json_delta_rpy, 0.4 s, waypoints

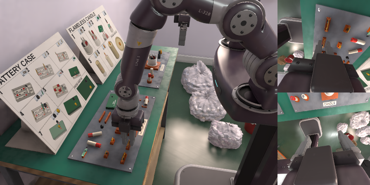R 276 -308 999, 0 0 -100, 0 -100 0, 94. L 424 224 836, 0 0 -100, 100 -7 0, 16. Camera 295 755 1418, 14 -80 -58, -98 -18 0

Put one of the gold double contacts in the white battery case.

{"right": {"position": {"x": -0.3, "y": 0.1, "z": 0.1}, "rotation": {"roll": 0.1, "pitch": 0.0, "yaw": -0.1}}, "left": {"position": {"x": 0.0, "y": -0.5, "z": 0.6}, "rotation": {"roll": 0.0, "pitch": 0.1, "yaw": 0.0}, "grip": 0.00}}
